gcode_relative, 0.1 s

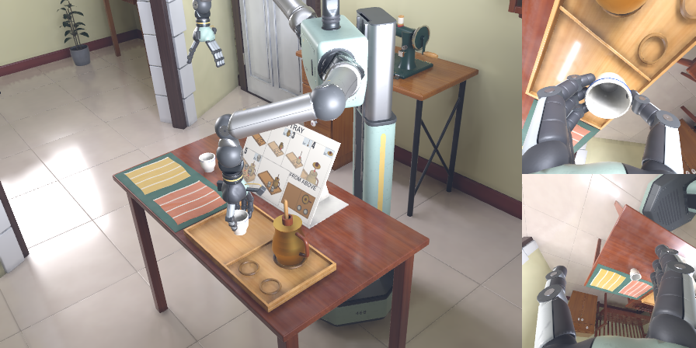R 511 -367 1079, 9 15 -98, -86 50 0, 126, tips 0 -75 145, 23 74 147, 0 74 147, -23 74 147. L 480 513 886, -1 -2 -100, 48 87 -2, 54, tips 0 36 145, 23 -28 146, 0 -36 147, -23 -29 146. Base. Camera 526 1853 1883, -8 -84 -53, -99 14 -8

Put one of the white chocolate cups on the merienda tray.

T2 G91 G1 X-0.7 Y22.7 Z-6.5 A0.0 B0.0 C0.0 S39.1
